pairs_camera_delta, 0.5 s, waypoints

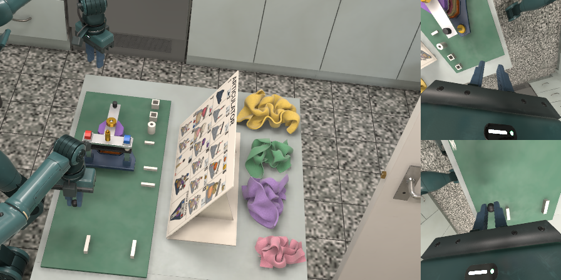R -358 161 1747, -9 66 75, 99 10 4, 15. L -339 -235 1955, -10 66 75, -77 -53 36, 28. Base. Camera 1543, 10 -66 -75

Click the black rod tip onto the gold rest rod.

R: position x=+59 y=-170 z=+14 rotation rx=-0.1 ry=-0.2 rz=+0.1 grip=-15 | L: position x=+0 y=+0 z=+0 rotation rx=+0.0 ry=-0.1 rz=+0.0 | base forward=+0 left=+0 turn_left=+0.0
